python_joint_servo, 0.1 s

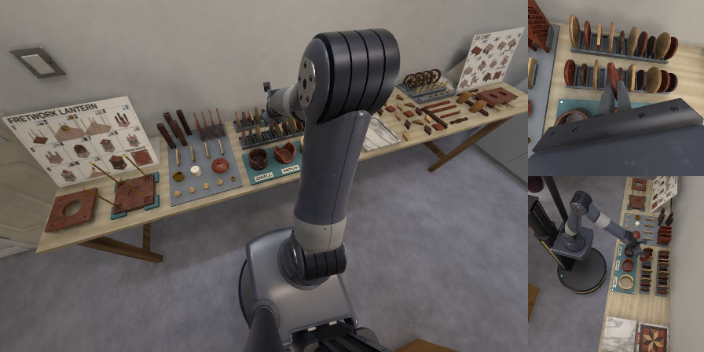R joints 1 29 94 -4 19 -28, 611 -15 979, 61 -3 -79, 38 -86 33, 8. Torso joints 474. Base. Head -12 57. Camera 9 139 1486, 53 -11 -84, -20 -98 0
arm.servo_j([0.021, 0.500, 1.647, -0.061, 0.331, -0.487])
arm.gripper.move(0.008)
torso.move(0.474)
base.move(0.000, 0.000, 0.000)
head.move(-0.202, 1.001)

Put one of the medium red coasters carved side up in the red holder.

arm.servo_j([0.029, 0.466, 1.737, -0.110, 0.211, -0.576])
arm.gripper.move(0.000)
